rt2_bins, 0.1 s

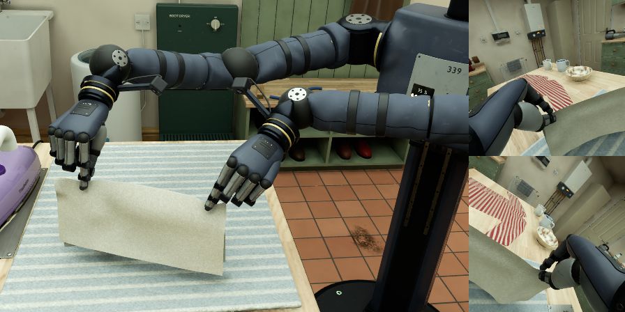R 805 -348 158, 31 15 -94, 85 40 34, 0, tips 13 35 125, 18 48 125, 6 45 66, -10 42 58, -22 41 53. L 707 -150 157, 50 -30 -81, -84 -40 -36, 0, tips 16 -37 126, 17 -52 126, 7 -44 68, -10 -42 60, -22 -40 55. Camera 1215 257 597, -71 -52 -48, -61 79 5

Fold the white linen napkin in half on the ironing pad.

0 122 125 123 128 129 128 255 128 128 128 128 128 128 128 128 128 128 128 128 128 128 128 122 125 124 128 129 128 255 128 128 128 128 128 128 128 128 128 128 128 128 128 128 128
